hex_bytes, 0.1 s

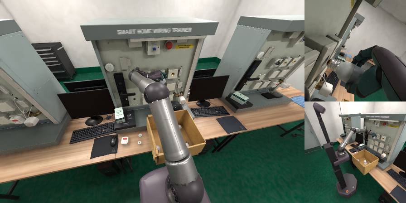R 78 430 716, 59 75 29, 75 -64 15, 40, tips 16 18 124, 24 73 125, 7 73 125, -10 42 56, -22 42 51. Base. Head -12 43. Camera 949, 0 68 73, 100 0 0

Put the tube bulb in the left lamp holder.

810801805800800800BB6800800800800800800800800800800800800800800800800800800800800
